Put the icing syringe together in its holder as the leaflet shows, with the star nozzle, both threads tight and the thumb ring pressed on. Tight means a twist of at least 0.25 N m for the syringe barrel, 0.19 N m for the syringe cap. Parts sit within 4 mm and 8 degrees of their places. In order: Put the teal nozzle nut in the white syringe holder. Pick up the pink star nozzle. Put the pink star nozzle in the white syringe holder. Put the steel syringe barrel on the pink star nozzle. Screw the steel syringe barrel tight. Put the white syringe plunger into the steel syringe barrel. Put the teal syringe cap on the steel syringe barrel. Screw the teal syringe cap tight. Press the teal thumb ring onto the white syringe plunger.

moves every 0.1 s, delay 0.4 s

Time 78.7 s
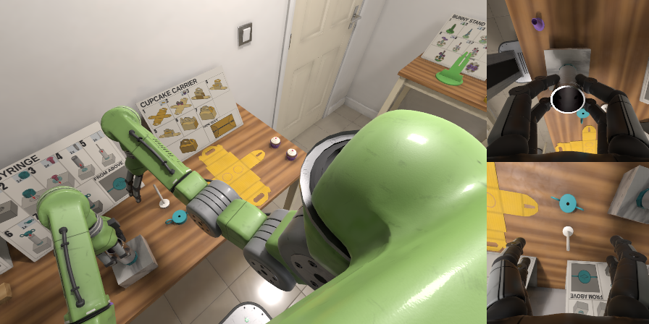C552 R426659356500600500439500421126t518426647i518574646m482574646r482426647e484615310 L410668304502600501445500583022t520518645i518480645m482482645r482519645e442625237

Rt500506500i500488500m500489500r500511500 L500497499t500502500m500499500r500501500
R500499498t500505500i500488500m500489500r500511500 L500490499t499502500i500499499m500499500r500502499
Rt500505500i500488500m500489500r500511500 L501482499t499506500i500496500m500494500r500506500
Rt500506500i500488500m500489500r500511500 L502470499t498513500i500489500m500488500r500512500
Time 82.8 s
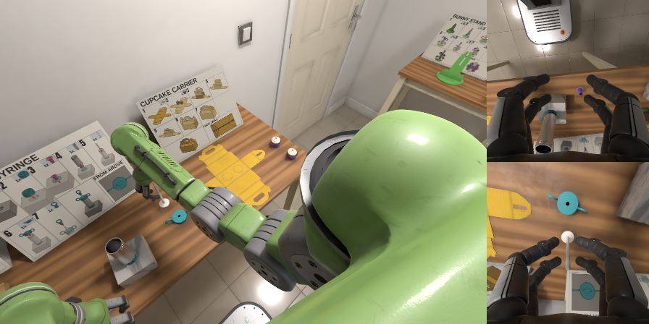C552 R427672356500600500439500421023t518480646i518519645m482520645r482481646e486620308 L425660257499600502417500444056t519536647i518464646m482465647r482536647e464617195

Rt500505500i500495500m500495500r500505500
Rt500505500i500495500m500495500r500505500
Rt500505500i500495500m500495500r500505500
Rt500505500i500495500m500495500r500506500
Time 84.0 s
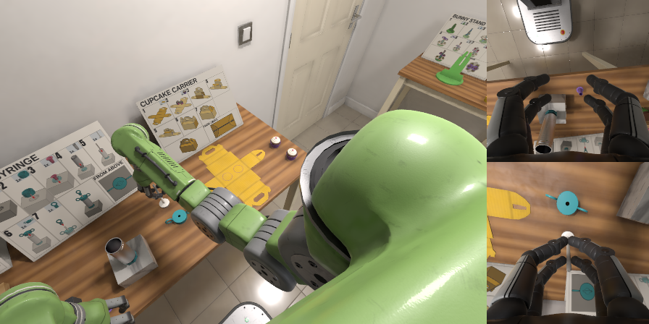C552 R427673356500600500439500421000t518494647i518507647m482512647r482490647e486620308 L425660257499600502417500444056t519536647i518464646m482465647r482536647e464617195

R501491500
R501482500
R500471500
R499463499500501499500
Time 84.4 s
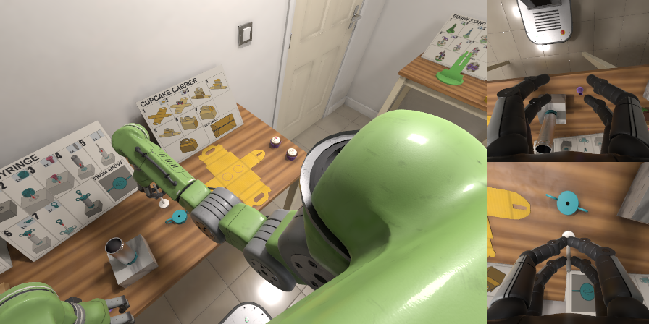C552 R427673356500600500439500421000t518494645i518505645m482510646r482491647e486620308 L425660257499600502417500444056t519536647i518464646m482465647r482536647e464617195

R498454498500502499500
R497452493500505500500
R492458477500515500500
R487467460499527500500
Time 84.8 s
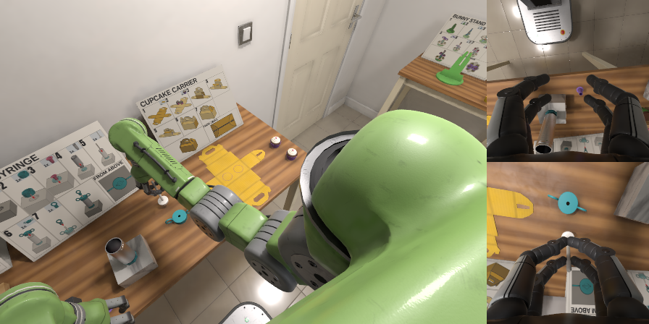C552 R427667356500600500439500421000t518494645i518505645m482510646r482491647e486618309 L425660257499600502417500444056t519536647i518464646m482465647r482536647e464617195

R486472450499533500500
R487472449499534499500
R488472450499534499500
R488473452499534500500
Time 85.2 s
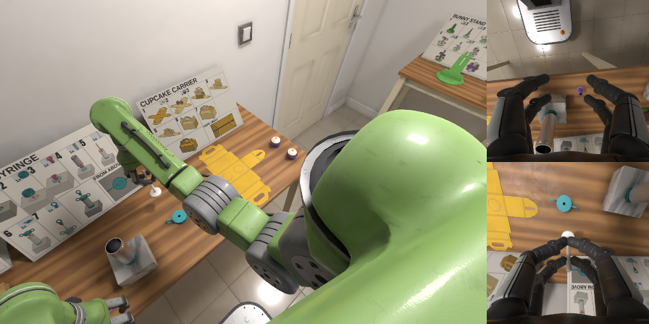C552 R425648352500600501431500428000t518494645i518505645m482510646r482491647e484607308 L425660257499600501417500444056t519536647i518464646m482465647r482536647e464617194

R488475453499535500500
R488478453499535500500
R487483455499533500500e494484483
R488488459500530500500e492491485
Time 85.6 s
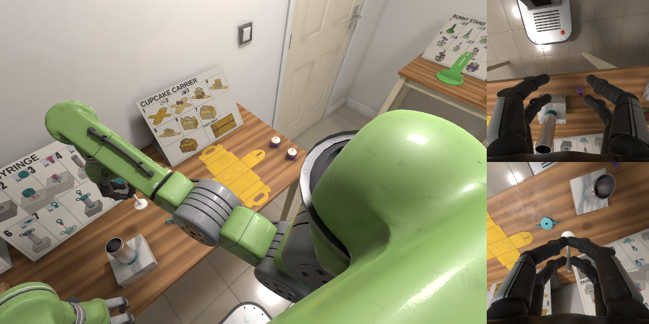C552 R419637332500600501406500467000t518494645i518506645m482510646r482491647e484597298 L425660258499600502417500444056t519536647i518464646m482465647r482536647e464617195

R491495469499523500500e493497489
R495499480499516500500e495500494
R499501490499508500500e497502497
Re499501499
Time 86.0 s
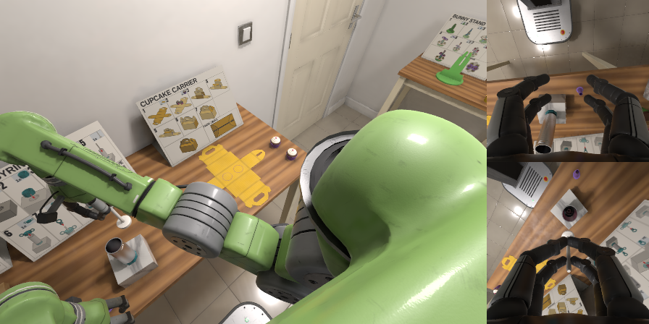C552 R413628313500600500401500516000t518494645i518506645m482510646r482491647e483587290 L424659258499600502417500444056t519536647i518464646m482465647r482536647e464617195

hold
hold
hold
hold
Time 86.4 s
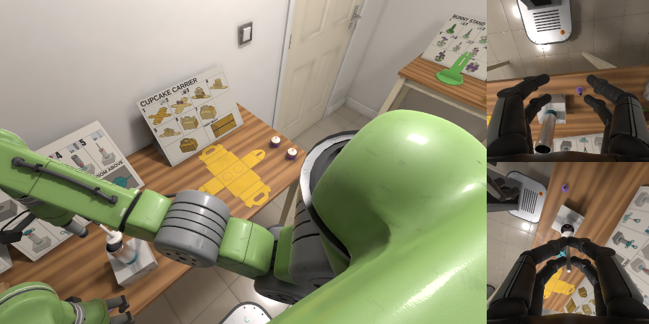C552 R410627303500600500408500540000t518494645i518506645m482510646r482491647e481586287 L425659258499600502417500444056t519536647i518464646m482465647r482536647e464617195

hold
R499501493
R497503487
R498505488
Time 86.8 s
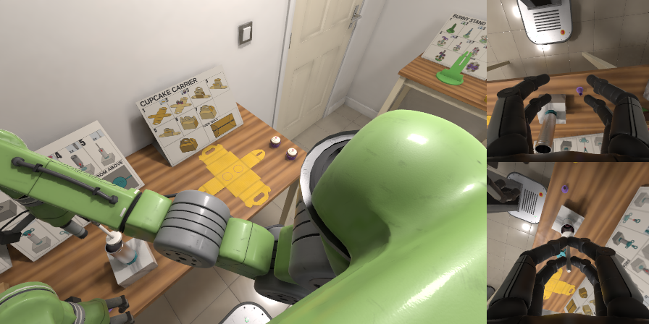C552 R410626303500600500408500540000t518494645i518506645m482510646r482491647e481587286 L424659258499600502417500444056t519536647i518464646m482465647r482536647e464617195

R500506494
R501507498
R502506500
R502503500
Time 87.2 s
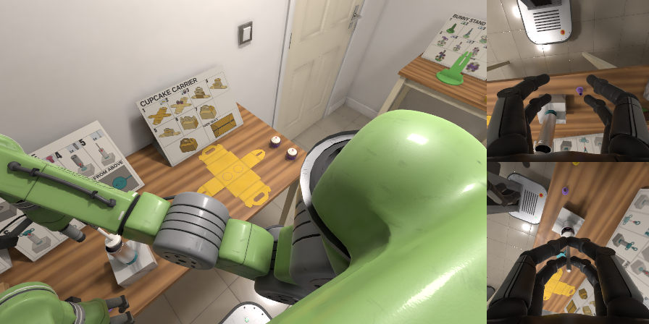C552 R409627300500600500408500539000t518494645i518506645m482510646r482491647e481587285 L425659258499600502417500444056t519536647i518464646m482465647r482536647e464617195

hold
L501500500
hold
hold
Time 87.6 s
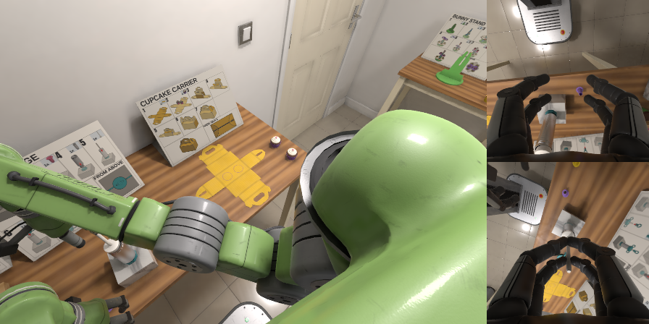C552 R409630299500600500408500539000t518494645i518506645m482510646r482492646e481589285 L424659258499600502417500444056t519536647i518464646m482465647r482536647e464617195

R501497500
R501493500
R502490503
R503490505
R505494508e500499504
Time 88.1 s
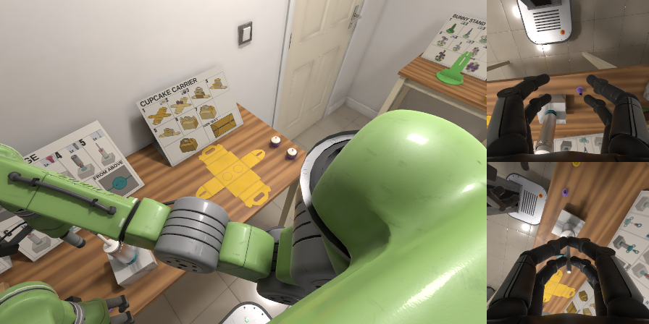C552 R409630299500600500408500539000t518494645i518506645m482510646r482492646e481589285 L424659258499600502417500444056t519536647i518464646m482465647r482536647e464617195

R505496509e500502504
Re500502503
hold
hold
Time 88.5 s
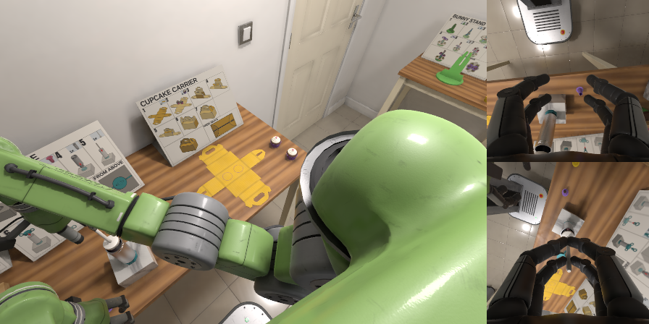C552 R410627301500600500408500539000t518494645i518506645m482510647r482492646e481586285 L425659258499600502417500444056t519536647i518464646m482465647r482536647e464617195

hold
hold
R502499500
hold
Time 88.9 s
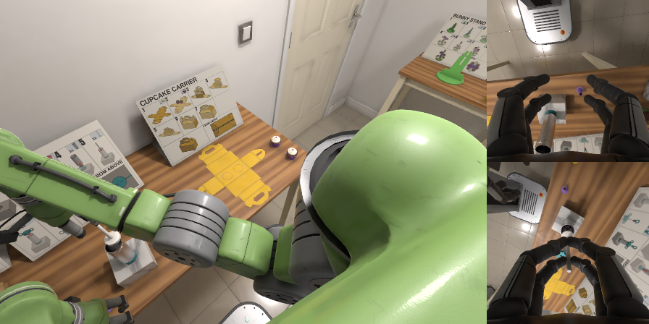C552 R410625303500600500408500539000t518494645i518506645m482510647r482492646e481586286 L424659258499600502417500444056t519536647i518464646m482465647r482536647e464617195

R501500497
R499503491
R499505489
R500506493
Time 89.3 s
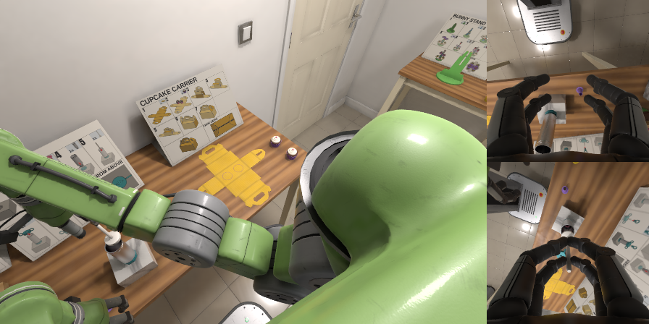C552 R410625303500600500408500539000t518494645i518506645m482510647r482492646e481586286 L425659258499600502417500444056t519536647i518464646m482465647r482536647e464617195

R501506498
R502507500
R502506501
hold
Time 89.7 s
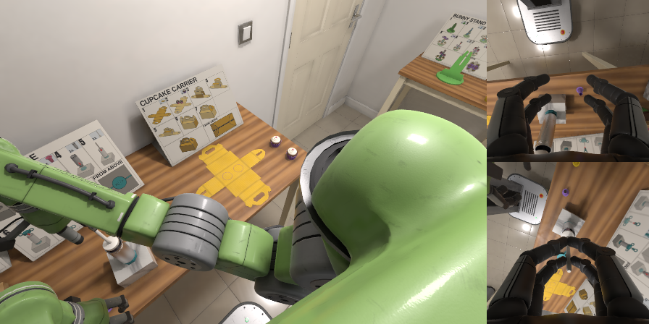C552 R410627300500600500408500539000t518494645i518506645m482510647r482492646e481587285 L425659258499600502417500444056t519536647i518464646m482465647r482536647e464617195

hold
R501499499
hold
hold
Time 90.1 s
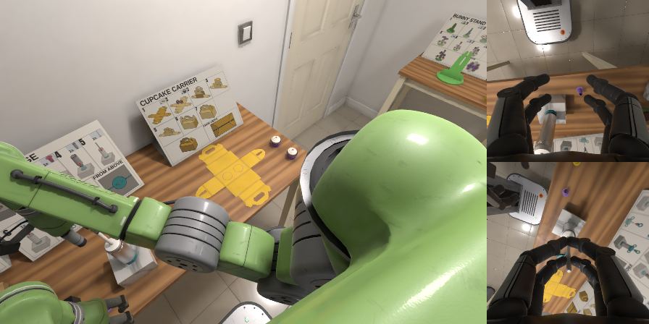C552 R410630300500600500408500539000t518494645i518506645m482510647r482492646e481589285 L424659258499600502417500444056t519536647i518464646m482465647r482536647e464617195

hold
R502499500
hold
R502499500
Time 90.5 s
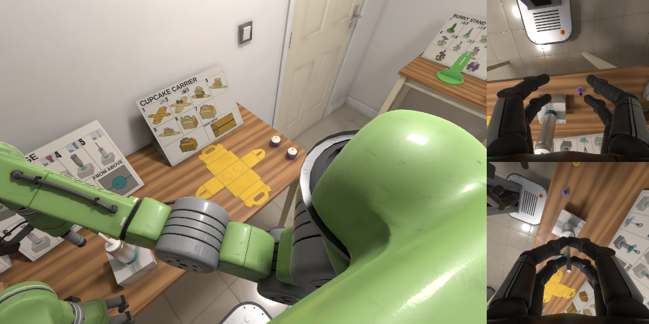C552 R409630300500600500408500539000t518494645i518506645m482510647r482492646e481589285 L425659258499600502417500444056t519536647i518464646m482465647r482536647e464617195

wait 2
R501499500
R501502500
R501509500
R502519500
R503528501
R503532501
R502532500
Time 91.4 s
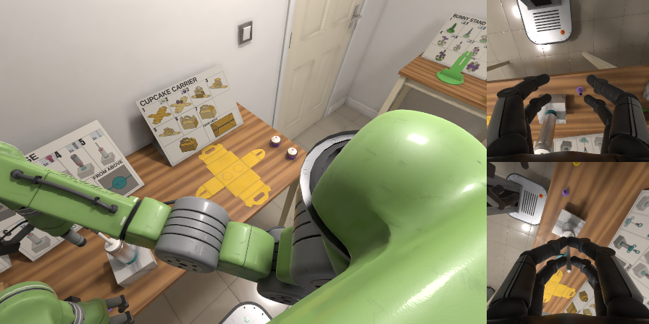C552 R409630300500600500408500539000t518494645i518506645m482510647r482492646e481589285 L425659258499600502417500444056t519536647i518464646m482465647r482536647e464617195

R501527498
R501520498
R501513499
R502510499
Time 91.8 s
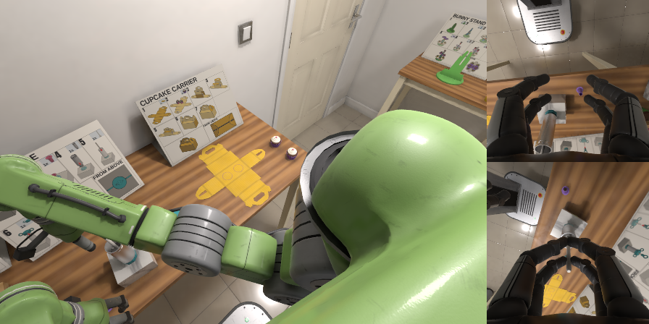C552 R410640300500600500408500539000t518494645i518506645m482510647r482492646e482597285 L425659258499600502417500444056t519536647i518464646m482465647r482536647e464617195

R502508499
hold
hold
hold
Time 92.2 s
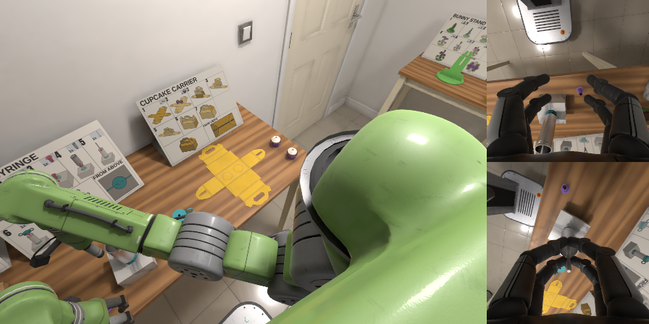C552 R410650300500600500408500539000t518494645i518506645m482510647r482492646e483602285 L425659258499600502417500444056t519536647i518464646m482465647r482536647e464617195

R501498500
Rt500503498i500494497m500491496r500510496
R501497500t500493501i500506500m500501499r500498499
R501496500t500485501i500515501m500511500r500488500
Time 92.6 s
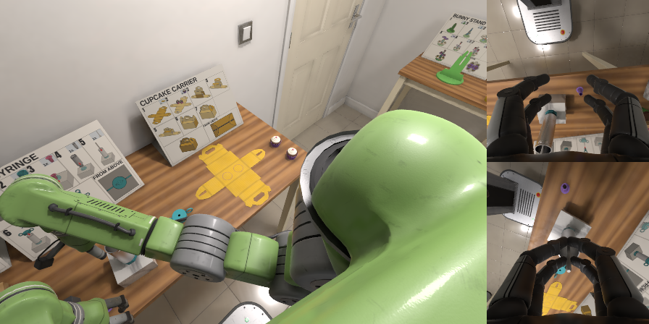C552 R410652299500600500408500539000t518494645i518506645m482510647r482492646e483604285 L424659258499600502417500444056t519536647i518464646m482465647r482536647e464617195

R501491499t500485501i500517501m500512500r500486500
R502485499i500512501m500511500r500488500
R502477499m500505500r500494500
R502472500
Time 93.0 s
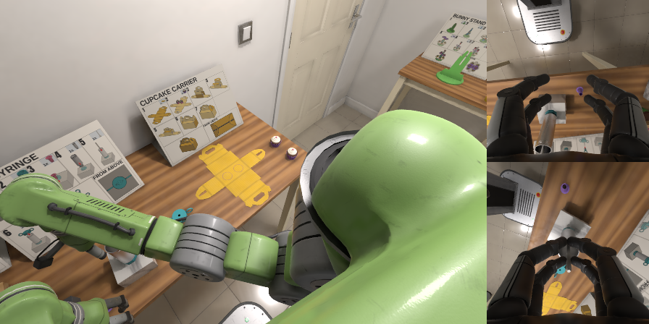C552 R410651300500600500408500539002t518490646i518508645m482512646r482490646e483603285 L424659258499600502417500444056t519536647i518464646m482465647r482536647e464617195

R501473500
R501478500
R501487500
hold
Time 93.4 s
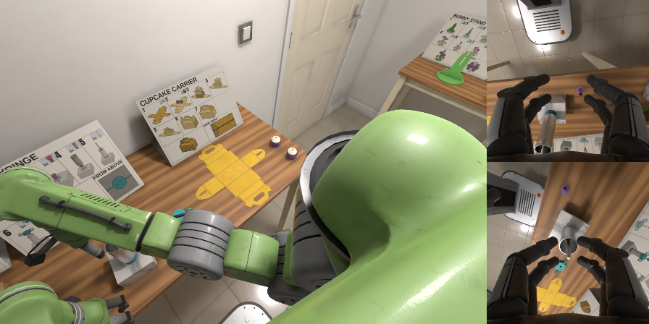C552 R410644299500600500408500539029t518477646i518522646m482523646r482477646e483600285 L425659258499600502417500444056t519536647i518464646m482465647r482536647e464617195

hold
hold
R504500509500494500500t500494500i500506500m500506500r500494500
R507502519500485500500t500488500i500512500m500511500r500489500
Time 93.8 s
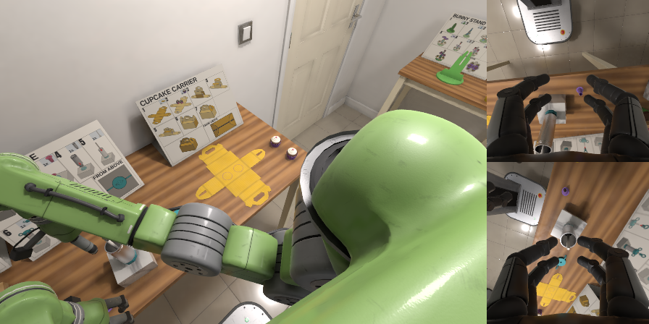C552 R410637299500600500408500539029t518477646i518523646m482523646r482477646e482594285 L424659258499600502417500444056t519536647i518464646m482465647r482536647e464617195

R510506530500474500500t500484500i500516500m500516500r500484500
R513511536501466500500r500488500e506509513
R515515539501460500500m500507500
R517518538500456500500
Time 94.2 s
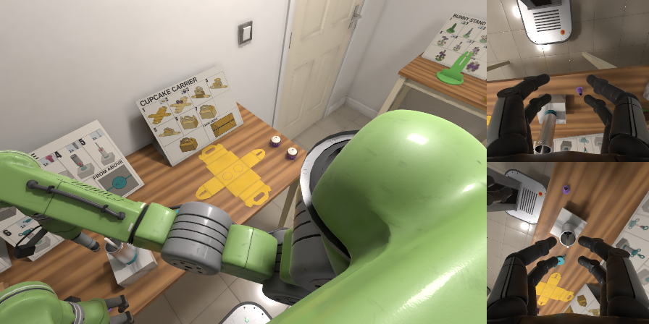C552 R410637302500600500406500534036t518474647i518526646m482526646r482474646e482594286 L425659258499600502417500444056t519536647i518464646m482465647r482536647e464617195

R519521535500455500500
R519522532500455500500e511520512
R520523528501455500500e511521509 Le500499501
R521523525501454500500
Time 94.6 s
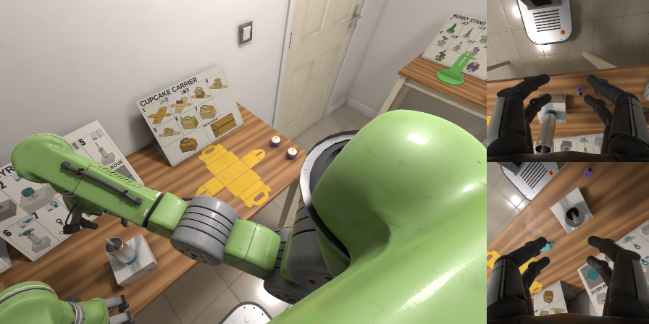C552 R415642317500600500401500484063t518460647i518539646m482539646r482461646e484598291 L424659258499600502417500444056t519536647i518464646m482465647r482536647e464617195

R522524523500454500500
R523525521500455500500
R523526519501455500500
R523525516501454500500
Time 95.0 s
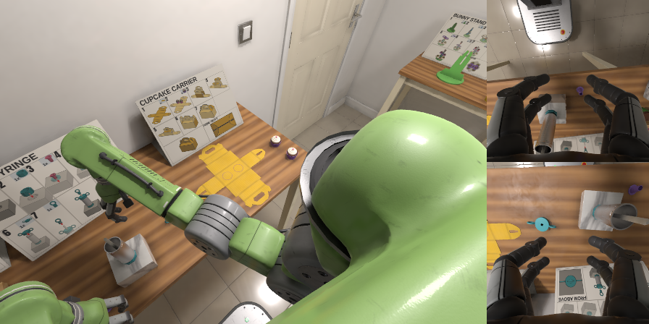C552 R422650329500600500426500433064t518460647i518540646m482540646r482460646e488606296 L425658258499600502417500444056t519536647i518464646m482465647r482536647e464616195

R523525514500454500500
R523525513500455500500
R522525514501456500500
R520526513501459500500
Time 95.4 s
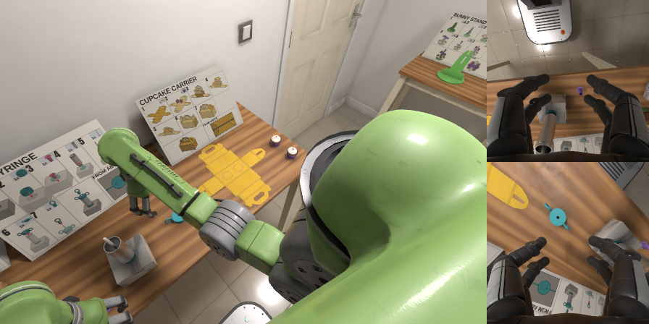C552 R431661340500600500490500400064t518460647i518540646m482540646r482460646e493616298 L424658258499600502417500444056t519536647i518464646m482465647r482536647e464615195

R511530506500470500500
R501533498500482500500
R496530494501492500500
R497522494
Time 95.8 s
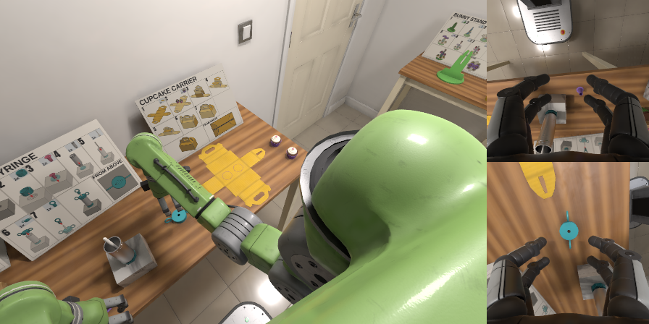C552 R440672346500600500552500415064t518460647i518540646m482540646r482460646e498626299 L424658258499600502417500444056t519536647i518464646m482465647r482536647e464615195

R498511496
hold
hold
hold
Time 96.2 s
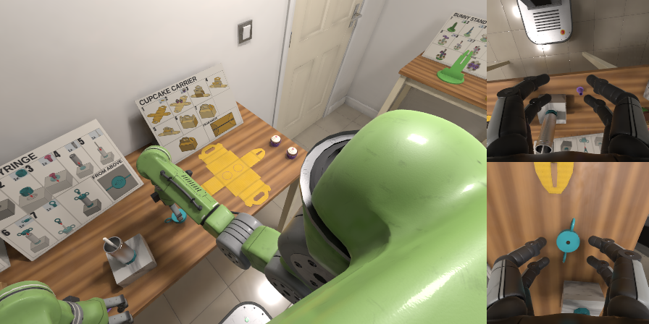C552 R440685346501600500571499429064t518460647i518540646m482540646r482460646e500632298 L424658258499600502417500444056t519536647i518464646m482465647r482536647e464615195

R500506499t500503500i500497500m500497500r500503500e501495499
R500513498t500505500i500494500m500494500r500506500
R500518497t500515498i500479497m500479497r500521497
R501520497t500503500i500495500m500495500r500505500
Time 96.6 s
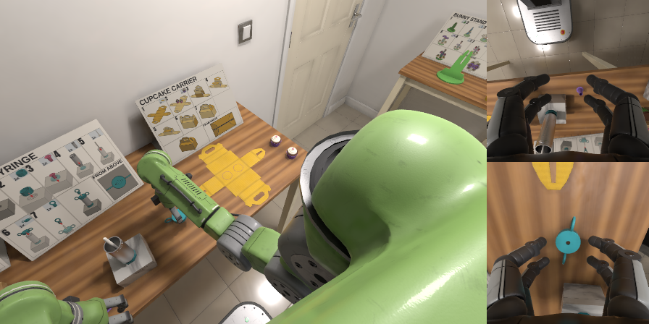C552 R440687345501600500571500429064t518460647i518540646m482540646r482460646e500633297 L424658258499600502417500444056t519536647i518464646m482465647r482536647e464615195

R501518498t500496501i500505501m500505501r500495501
R501514499t500493501
R501507500
Rt500504500i500496500m500496500r500504500
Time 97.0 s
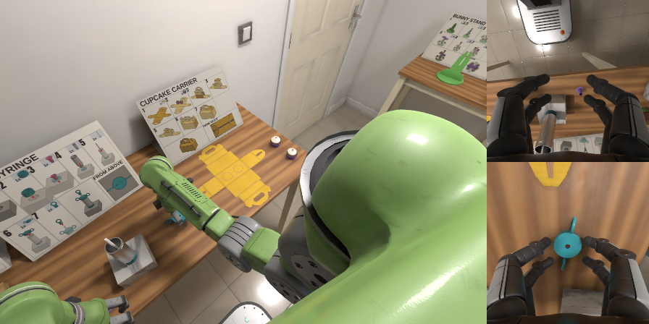C552 R440694345501600500571500429041t518470646i518527645m482528645r482472645e501633297 L424659258499600501417500444056t519536647i518464646m482465647r482536647e464616195

R501500499t500510500i500489500m500489500r500511500
Rt500512500i500488500m500488500r500512500
R500500499t500506500i500496500m500495500r500505500
Rt500510497i500485496m500485496r500515496
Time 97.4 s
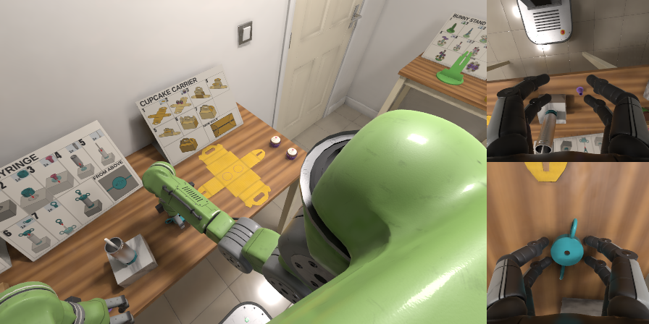C552 R440699345501600500571500429056t518464647i518536647m482536647r482464647e501635296 L424659258499600502417500444056t519536647i518464646m482465647r482536647e464616195

Rt500522491i500468486m500468486r500532486
Rt500533484i500454474m500454474r500545474
hold
Rr500543476
R501498499
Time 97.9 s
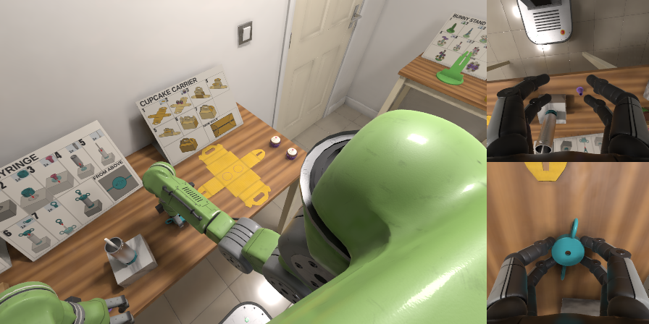C552 R440700345500600500570500429036t518474647i518526647m482526647r482474647e501635296 L424659258499600502417500444056t519536647i518464646m482465647r482536647e464616195

R502491499
R502481499
R502468500
R502460498
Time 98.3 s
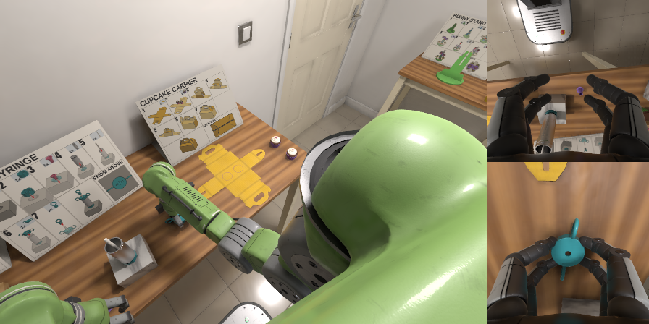C552 R440700345500600500571500429032t519476645i518524646m482524646r482476645e501635296 L424659258499600502417500444056t519536647i518464646m482465647r482536647e464616195

R501453492499499500500
R500452483499497500500
R496456469499495500500
R492462457499494499500
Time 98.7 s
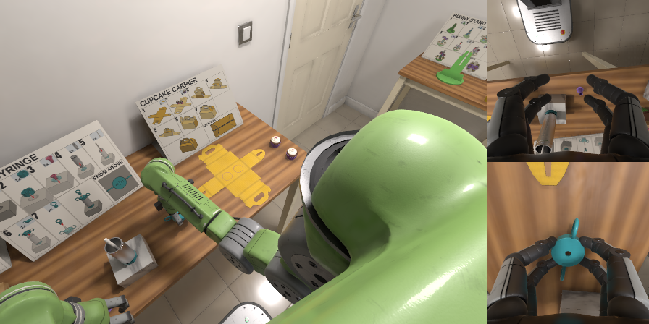C552 R440693344500600501570500429032t519476645i518524646m482524646r482476645e501634296 L424659258499600502417500444056t519536647i518464646m482465647r482536647e464616195

R489464450500493499500
R486463447500493499500
R485462448499493500500
R485461450499493501500
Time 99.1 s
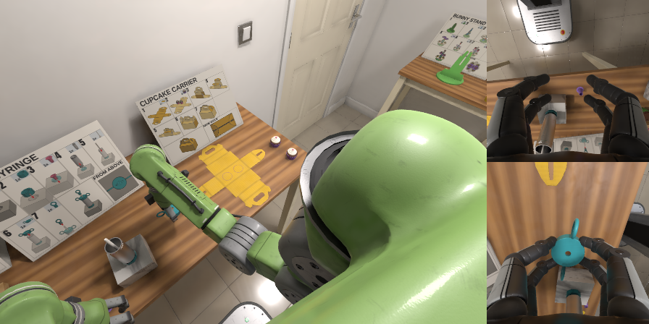C552 R440673338499600500573501432032t520476645i518524646m482524646r482476645e502629294 L424659257499600501417500444056t519536647i518464646m482465647r482536647e464616195

R482462453498493501500
R478464456498493501500
R471470461498493501500
R467477469499493500500
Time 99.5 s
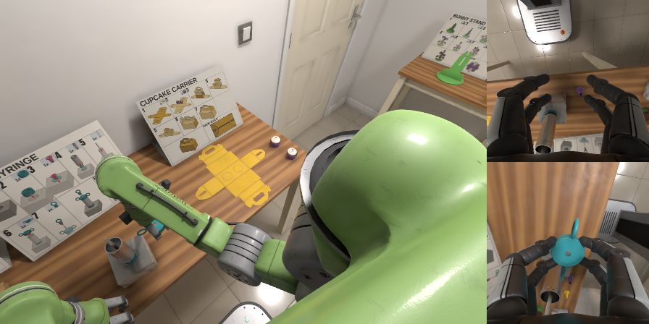C552 R434658317499600501579501439032t520477645i518524646m482524646r482476645e502621287 L424659258499600502417500444056t519536647i518464646m482465647r482536647e464616195

R470485480500495498500
R477492490500497498500
R488497496500498499500
hold
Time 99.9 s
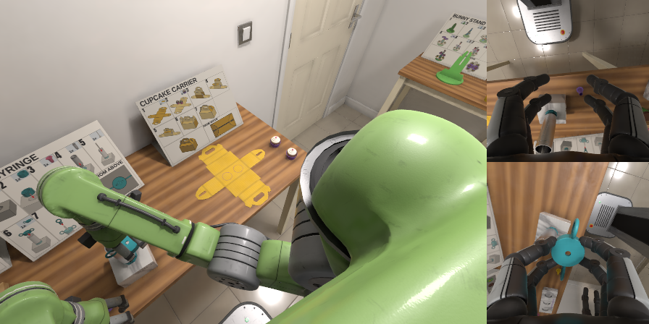C552 R425644299497600500585502447032t520477645i518524646m482524646r482476645e496609283 L424659258499600502417500444056t519536647i518464646m482465647r482536647e464616195

hold
hold
hold
hold
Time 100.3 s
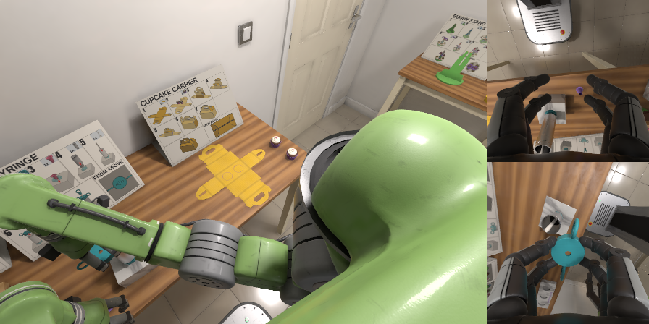C552 R415640294501600500588499452032t520477645i518524646m482524646r482476645e487603282 L425659258499600502417500444056t519536647i518464646m482465647r482536647e465616195

Rt498530486i501456475m501456475r501543477
Ri501456475m501456475r501543477
R501500501i501456475m501456475r501543477
R498502508i501456475m501456475r501543477
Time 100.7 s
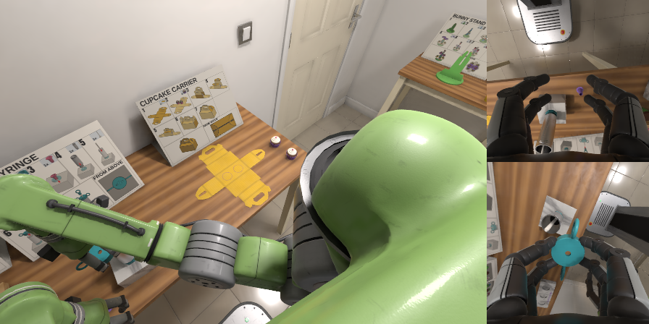C552 R415640294500600500588500452032t520477645i518524646m482524646r482476645e486604282 L424659258499600502417500444056t519536647i518464646m482465647r482536647e464616195

R494505516i501456475m501456475r501543477e495497507
R491507521i501456475m501456475r501543477
R490507523i501456475m502456475r502543477e493496510
R493508518i502456475m502456475r502543477e495498507
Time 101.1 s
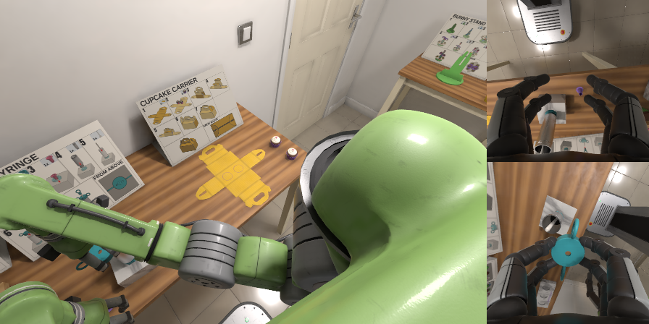C552 R415640294500600500588500452032t519476645i518524646m482524646r482476646e487604282 L424659258499600502417500444056t519536647i518464646m482465647r482536647e464616195

R497507511i502456475m502456475r502543477
R500508505i502456475m502456475r502543477
R501507501i502456475m502456475r502543477
R501507500i502456475m502456475r502543477
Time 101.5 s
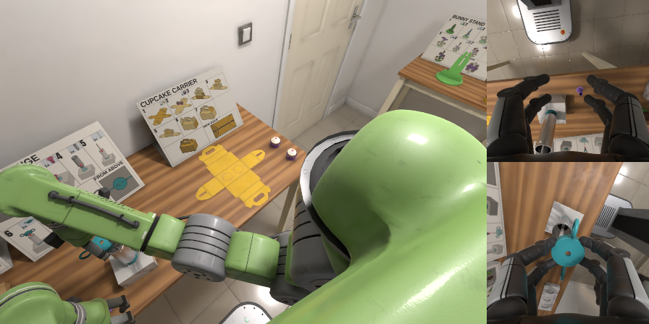C552 R411644302501600500588499452032t519476645i518524646m482524646r482476646e483604285 L424660258499600502417500444056t519536647i518464646m482465647r482536647e464617195

R501507500i502456475m502456475r502543477
R501506500i502456475m502456475r502543477
R501506499i502456475m502456475r502543477
Ri502456475m502456475r502543477
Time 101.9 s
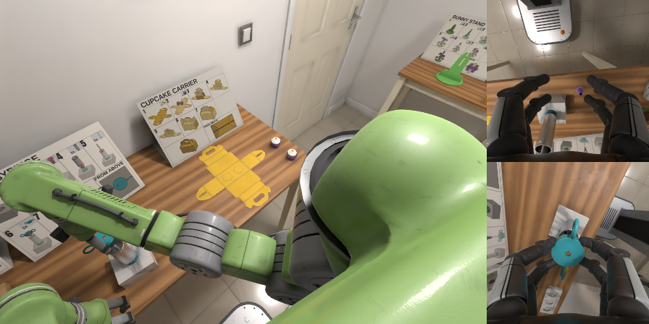C552 R410647305501600500588499452032t519476645i518524646m482524646r482476646e483605286 L425661258499600502417500444056t519536647i518464646m482465647r482536647e465617195

R502501499i502456475m502456475r502543477
Ri502456475m502456475r502543477
Ri502456475m502456475r502543477
R501500500500497500500i502456475m502456475r502542477
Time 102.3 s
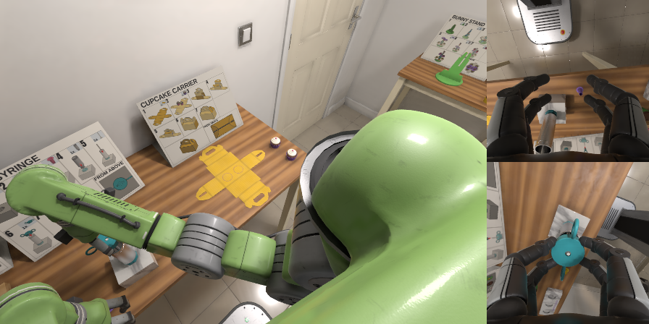C552 R410651305500600500588500452032t519476645i518524646m482524646r482476646e483607286 L424661258499600502417500444056t519536647i518464646m482465647r482536647e464617195

R501503501500481500500t498529486i502457475m502457475r502542477
R501506501500463500500i502457476m502457476r502542478
R501508501500454501500i502457475m502457476r502542477
R501508501500452501500t499530486i502456475m502456475r502542477
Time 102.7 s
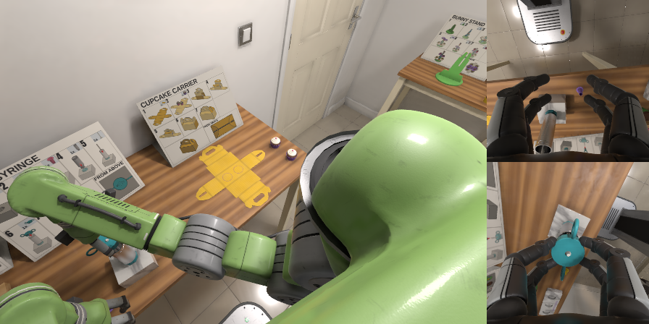C552 R410651305500600500588500452032t519476645i518524646m482524646r482476646e483607286 L424661258499600502417500444056t519536647i518464646m482465647r482536647e464617195

R502508500501452500500i502456475m502456475r502543477
R501508499501455500500i502456475m502456475r502543477
R501508499500471500500i502456475m502456475r502543477
R501508499500492500500i502456475m502456475r502543477
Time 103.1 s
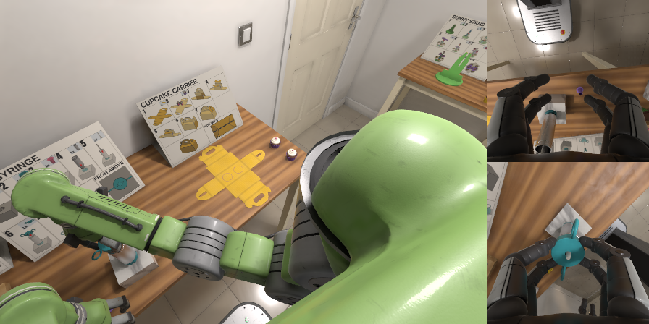C552 R410654305500600500600500494032t519476645i518524646m482524646r482476645e483611287 L425661258499600502417500444056t519536647i518464646m482465647r482536647e464617195

R501505500500521501500i502456475m502457475r502543477
R501502500500544501500i502456476m502457476r502542477
R502502500499556500500i502456476m502457476r502542477
R502503499499558500500i502456476m502457476r502543477
